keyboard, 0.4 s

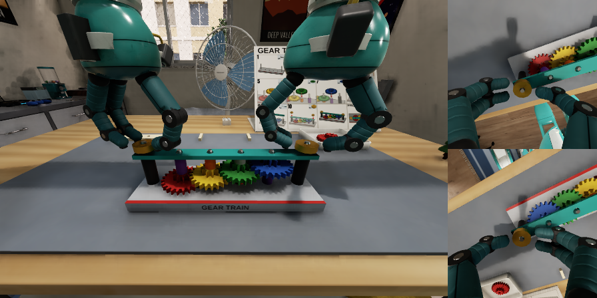R 113 89 188, 0 100 0, -92 0 38, 37, tips 0 -28 130, 12 26 131, -12 27 131. L -110 88 188, 0 100 0, 92 0 -38, 37, tips 0 28 129, 12 -27 131, -12 -27 131. Base. Head 0 26. Camera 169, 0 44 90, 100 0 0

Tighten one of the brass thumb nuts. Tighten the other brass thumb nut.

R> a1 s2 q51 L> s1 q51
